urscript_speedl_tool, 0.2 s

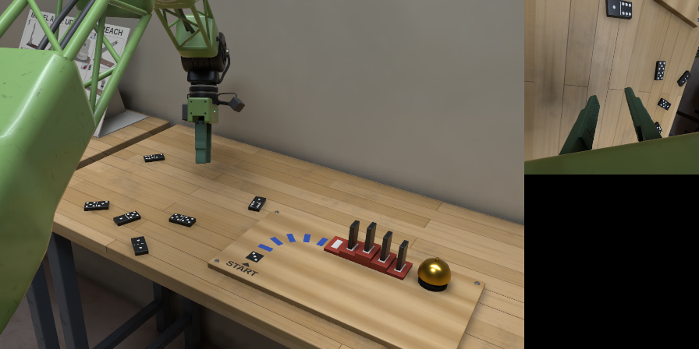R -118 523 1060, 1 92 -40, -10 -40 -91, 42. Base. Camera 579, 1 46 89, 100 -2 0

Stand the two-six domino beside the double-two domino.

speedl(in_tool([-0.227, -0.177, -0.044, 0.32, -0.74, -0.80]), a=5)
rq_move(151)
set_base([0.000, 0.000, 0.00])
